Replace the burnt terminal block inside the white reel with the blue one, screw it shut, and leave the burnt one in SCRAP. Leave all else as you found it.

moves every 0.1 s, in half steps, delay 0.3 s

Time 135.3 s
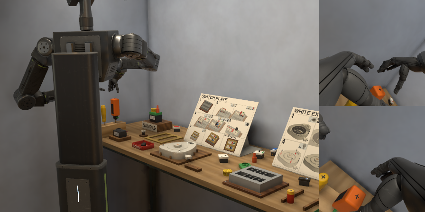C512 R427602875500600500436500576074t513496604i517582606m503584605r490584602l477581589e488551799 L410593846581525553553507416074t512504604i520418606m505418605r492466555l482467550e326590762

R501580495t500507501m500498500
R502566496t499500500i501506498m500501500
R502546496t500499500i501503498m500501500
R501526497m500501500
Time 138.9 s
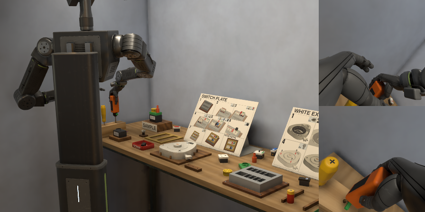C512 R427618875500600500437501578037t514519604i517571607m503567606r490567602l477569592e483558797 L410593846581525553553507416074t512504604i520418606m505418605r492466555l482467550e326590762

R501462497
hold
hold
hold
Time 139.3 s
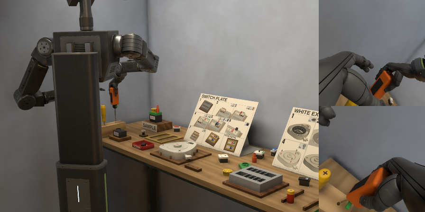C512 R427606875500600500437500577038t514518604i517571608m502566606r489567602l477569592e487552799 L410593846581525553553507416074t512504604i520418606m505418605r492466555l482467550e326590762

hold
R501474495
R507452491
R516426481
R528414469498502501500t498529489i501498500m502481494
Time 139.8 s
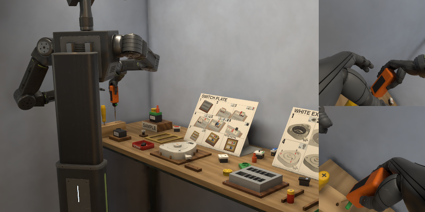C512 R427604875500600500437500577037t514518604i517571608m502566606r489567602l477569592e488551799 L410593846581525553553507416074t512504604i520418606m505418605r492466555l482467550e326590762

R542414454497504499500
R552424446496506500500
R548442448
R540458458
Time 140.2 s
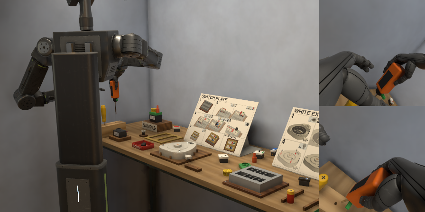C512 R429594873500600500437500578037t513518604i517570608m502566606r489567602l477569592e493547798 L410593846581525553553507416074t512504604i520418606m505418605r492466555l482467550e326590762

R524474474497502499500
hold
R503494493
hold
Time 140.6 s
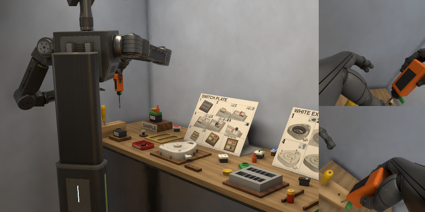C512 R436584864500600499439501579037t512518604i518570608m503567606r489567602l477569592e504543794 L410593846581525553553507416074t512504604i520418606m505418605r492466555l482467550e326590762

hold
hold
B498499498
B491495491
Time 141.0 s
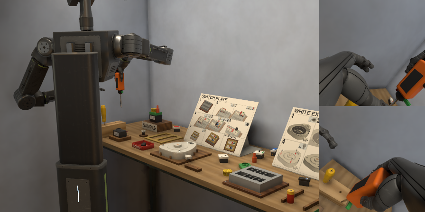C512 R438582863500600498440502580037t512518604i518570608m503567606r489567602l477569592e506543794 L410593846581525553553507416074t512504604i520418606m505418605r492466555l482467550e326590762

B481489481
B471483470
Rt501528490i499499500r500496500 B462478461
B454473454
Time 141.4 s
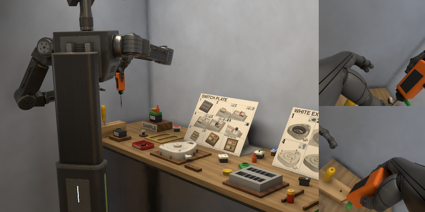C512 R439583862500600497440503580037t512518604i518570608m503567606r489567602l477569592e507543791 L412593846581525552552507415074t512504604i520418606m505418605r492466555l482467550e326590761

B447470449
Rr501498500 B443469444
B441469442
B441468441
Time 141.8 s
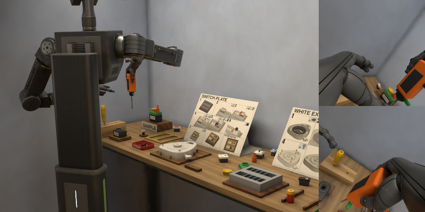C512 R460582841500600498450502586037t513518604i517570608m503567606r489567602l477569592e520543763 L430593827587525543543507410074t512504604i520418606m505418605r492466555l482467550e336591753

B443469443
B447471447
B452473452
B459477459
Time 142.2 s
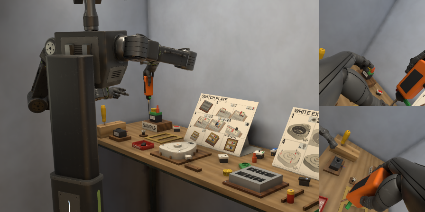C512 R483582809500600498463502593037t513518604i517570608m503567606r490567603l477569592e532543718 L452593800592525530529507405074t512504604i520418606m505418605r492466555l482467550e349590738

B468482468
B478487478
B488492488
hold
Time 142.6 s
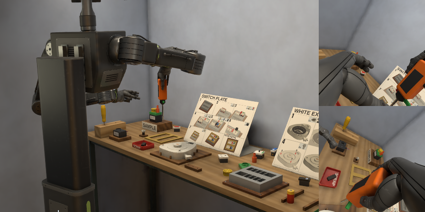C512 R504582769499600498479502598037t513518604i517570608m503567606r490567603l477569592e536543679 L472592766596525515513507401074t512504604i520418606m505418605r492466555l482467550e359591725

hold
hold
hold
hold
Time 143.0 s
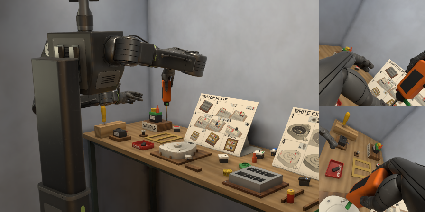C512 R508582758499600498483502598037t513518604i517570608m503567606r490567603l477569592e536543667 L475592756596525510509507401074t512504604i520418606m505418605r492466555l482467550e362590720

hold
hold
hold
hold
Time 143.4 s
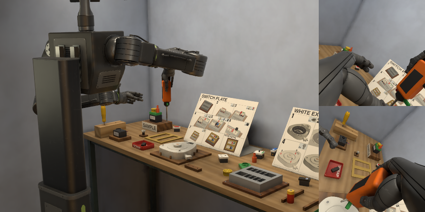C512 R507583760499600498483502598037t513518604i517570608m503567606r490567603l477569592e537543667 L475593758596525510509507401074t512504604i520418606m505418605r492466555l482467550e361590720

R495498499 L512500497507500500500
R492498498 L526500494517500501500
R492498498 L545504494526500501500
R496498498 L558506496532500502500
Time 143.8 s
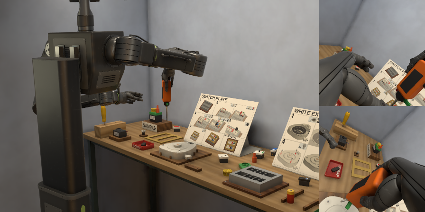C512 R507582760499600498483502598037t513518604i517570608m503567606r490567603l477569592e536543667 L475593757596525510509507401074t512504604i520418606m505418605r492466555l482467550e361590720

L566508498532500502500
L569510498527500502500e571522495
Rt500528490i501499500m501480493r499497499 L568510501517502501500
L563510504510500501500
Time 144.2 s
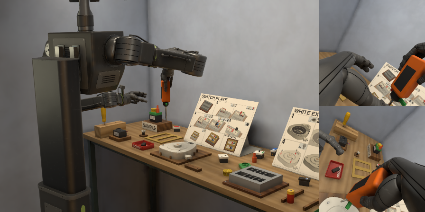C512 R506583760499600498483502598037t513518604i517570608m503567606r490567603l477569592e536543667 L480593757596524513509517402074t512504604i520418606m505418605r492466555l482467550e368594718

L561512505
L560514506
L556512508
L551510507
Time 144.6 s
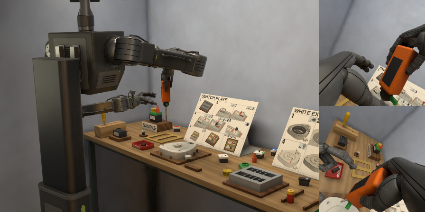C512 R507583760499600498483502598037t513518604i518570608m503567606r489567602l477569592e536543667 L494595758596523516508532406074t512504604i520418606m505418605r492466555l482467550e380598717

L533506504
hold
L502500499
Lt500497500i500501500m500503500
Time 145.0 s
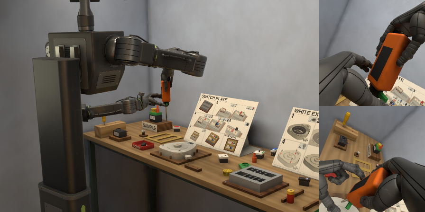C512 R507583760499600498483502598037t513518604i518570608m503567606r489567602l477569592e536543667 L504598759596523517509533406074t512504604i520418606m505418605r492466555l482467550e391599717

Lt500491500i500507500m500508500
Lt500488500i500510500m500512500
Lt500488500i500510499m500512500
Lt500489500i500509500m500512500
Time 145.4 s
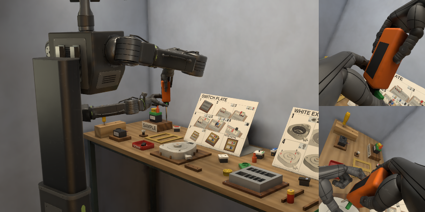C512 R506583760499600498483502598037t513518604i518570608m503567606r489567602l477569592e536543667 L506598760596523517508532406073t512504604i520418606m505418605r492466555l482467550e393599716

Lt500499500i500499500m500505500
Lt500495500i500501500m500499500r500500499
Lt500489499i500504500m500501499r500500497l500500498
Lt501485499i500506500m500503499
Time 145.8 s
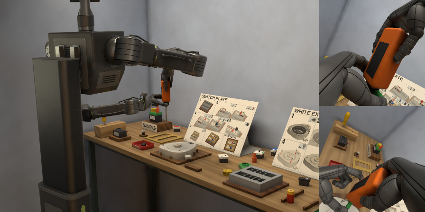C512 R507583760499600498483502598037t513518604i518570608m503567606r489567602l477569592e536543667 L506598760596524517508532406053t512494605i519427605m505430605r492466555l482467550e393599716

Lm500505499
Lt501487499i500508500m500507499r500500498l500500498
Lt500490498i500510499m500508498r500500498
Lm500508499r500500498l501500498
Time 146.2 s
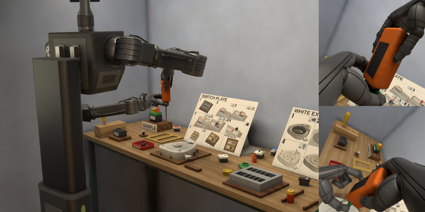C512 R506583760499600498483502598037t513518604i518570608m503566606r489567602l477569592e536543667 L506598760596523517508532406043t513486604i520429606m505432605r492466553l482467548e393599716

Lt500489498r500500498l501499498
Lr500500498
Lr500500498l500500498
Lr500499498l500500498
Lt500494499i500504500m500503499r500500499l500500499
Lt500499500i500500501m500501500r500500501l500500501
Lt500501500i500499500m500499500
Rt500528491i499499500r501497500 Lt500502500i500499500m500499500
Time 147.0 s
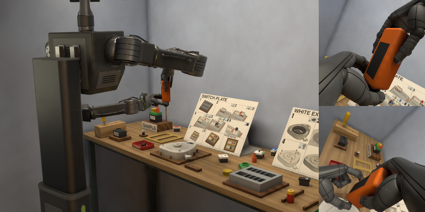C512 R507583760499600497483502598037t513518604i518570608m503566606r489567602l477569592e536543667 L506598760596524517508532406040t513485604i520430605m505435605r492466548l482466544e393599717

Lt500503500i500498500m500498500
Lt500503500i500498500m500497500
Lt500510501i500492500m500490500r500500502l500500501
Lt499514500i500489499m500487499
Lm500490500l500500501
Li500497500r500500502l500500501
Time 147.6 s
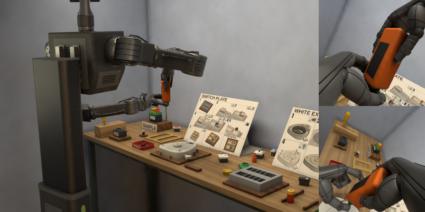C512 R507583760499600498483502598037t513518605i517570608m503567606r490567602l477569592e536543667 L506598760596524517508532406047t513488604i520427606m505431605r492466550l482466545e393599716

Li500502500l500500501
Ll500500501
L488496496r500500502l500500501
L470492492l500500501
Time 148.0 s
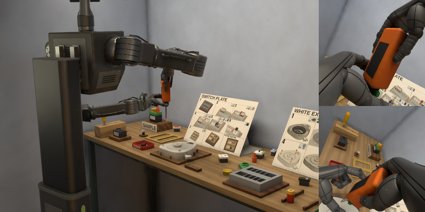C512 R507583760499600498483502598037t513518605i517570608m503567606r490567602l477569592e536543667 L506598760596523517508532406071t512501604i520416605m505419605r492466552l482466546e393599716

R496504498500504500500 L444486489r500500502l500501503e446496507
R492518498500510500500 L421480484
R487536498500520500500 L405476485495500499500
R483552499500530500500 L395478488483500499500
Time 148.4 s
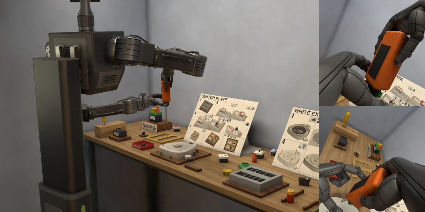C512 R507583760499600498483502598037t513518605i517570608m503567606r490567602l477569592e536543667 L505598759596524517508532406070t512502604i520419605m505419605r492466554l482466547e391599716

R481564500500536500500 L398482493473500498500e402470512
R478572499502540499500 L413486499467502496500e415466518
R479574501502540499500 L434490502470500497500e435468520
R481570500502538499500 L452494501475500497500
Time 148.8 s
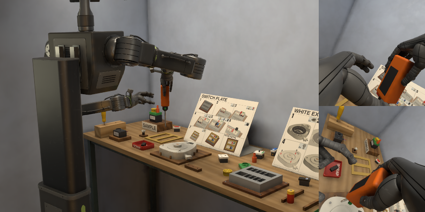C512 R505588760499600497493502600037t513518605i517570608m503567606r490567602l477569592e535546667 L490595757596524516508529405070t512502604i520419605m505419605r492466555l482467550e376597717

R486562499500532500500 L469496500483500499500
R489552497500522500500 L485496498
R493538497500512500500
R497520495502506499500
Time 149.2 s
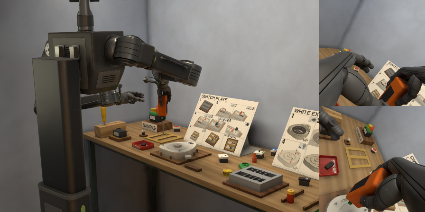C512 R502603761498600498519502598037t513518605i517570608m503567606r490567602l477569592e531553669 L476593758596525511508510401070t512502604i520419605m505419605r492466555l482467550e363592720

hold
hold
hold
R499496498
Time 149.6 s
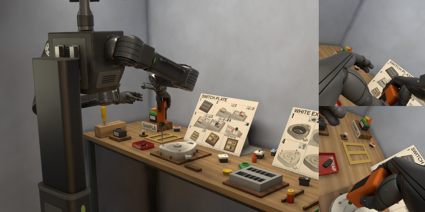C512 R501609761498600498526502596037t513519605i517570608m503567606r490567602l477569592e528558670 L475593758596525510508507401070t512502604i520419605m505419605r492466555l482467550e361590720

R499498498
R500504496
R502512492
R502514492
R501514495
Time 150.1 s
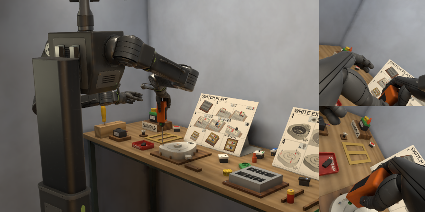C512 R500609761498600498526502596037t513519605i517570608m503567606r490567602l477569592e528558670 L475593758596525510508507401070t512502604i520419605m505419605r492466555l482467550e361590720

R501508497
R501504497
R498502497
hold
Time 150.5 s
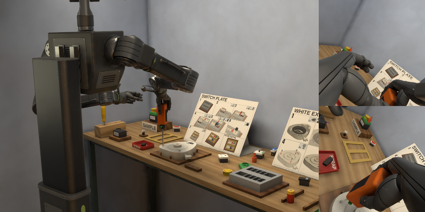C512 R501612760498600498526502596037t513519605i517570608m503567606r490567602l477569592e527559669 L475593758596525510508507401070t512502604i520419605m505419605r492466555l482467550e361590720

R498504497
R500506496
R502508496
R501510497
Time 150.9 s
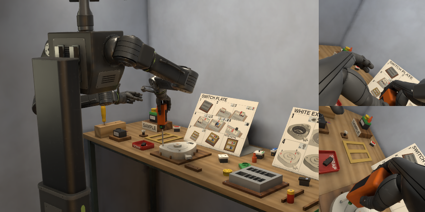C512 R501613760498600499526502596037t513519605i517570608m503567606r490567602l477569592e527560669 L475593758596525510508507401070t512502604i520419605m505419605r492466555l482467550e361590720

R501514497
R501516497
hold
hold
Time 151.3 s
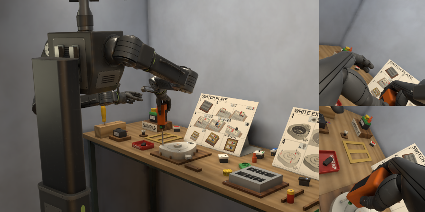C512 R501613760498600499526502596037t513519605i517570608m503567606r490567602l477569592e527560669 L475593757596525510508507401070t512502604i520419605m505419605r492466555l482467550e361590720

hold
hold
hold
hold
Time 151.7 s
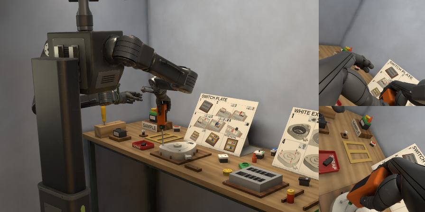C512 R501613760498600499526501596037t513519605i517570608m503566605r490567602l477569592e527560669 L475593757596525510508507401070t512502604i520419605m505419605r492466555l482467550e361590720

hold
hold
hold
hold
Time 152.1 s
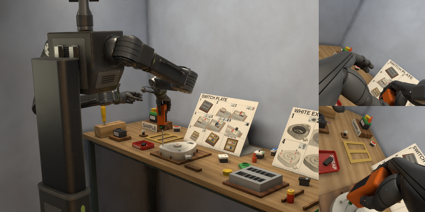C512 R501613760498600499526501596037t513519605i517570608m503566605r490567602l477569592e527560669 L475593757596525510508507401070t512502604i520419605m505419605r492466555l482467550e361590720

hold
hold
hold
hold
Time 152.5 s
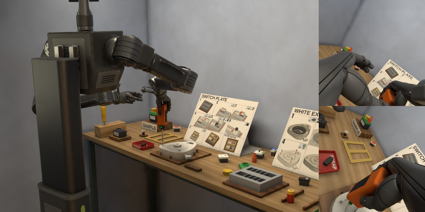C512 R501613760498600499526502596037t513519605i517570608m503566605r490567602l477569592e527560669 L475593757596525510508507401070t512502604i520419605m505419605r492466555l482467550e361590720

hold
hold
hold
hold
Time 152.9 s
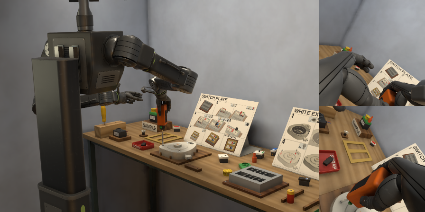C512 R501614760498600499526502596037t513519605i517570608m503566605r490567602l477569592e527560669 L475593758596525510508507401070t512502604i520419605m505419605r492466555l482467550e361590720

hold
hold
hold
hold
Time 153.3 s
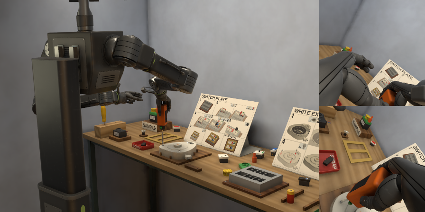C512 R501614760498600499526502596037t513519605i517570608m503566605r490567602l477569592e527560669 L475593758596525510508507401070t512502604i520419605m505419605r492466555l482467550e361590720

hold
hold
hold
hold
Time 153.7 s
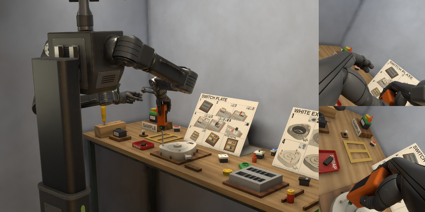C512 R501614760498600499526502596037t513519605i517570608m503566605r490567602l477569592e527560669 L475593758596525510508507401070t512502604i520419605m505419605r492466555l482467550e361590720

hold
hold
hold
hold
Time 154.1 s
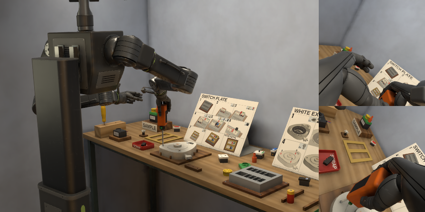C512 R501614760498600499526502597037t512518604i517570608m504567605r490567602l477569592e527560669 L475593758596525510508507401070t512502604i520419605m505419605r492466555l482467550e361590720

hold
Rt506527491i501500500m500480495
Rt509528491i500494500m499482495r499496499
Rt514529491r499496499
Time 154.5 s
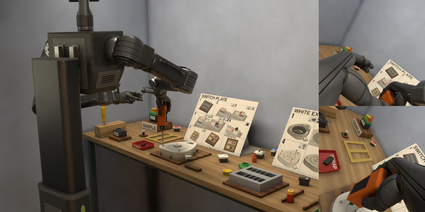C512 R501614760498600499526502597038t508518604i517570608m504567605r490569602l477569592e527560669 L475593758596525510508507401070t512502604i520419605m505419605r492466555l482467550e361590720

Rt517529491m497481495
Rt521529491i499498500m496478494r500497500
hold
R504504495497504499500t523529490m495479495r500497500
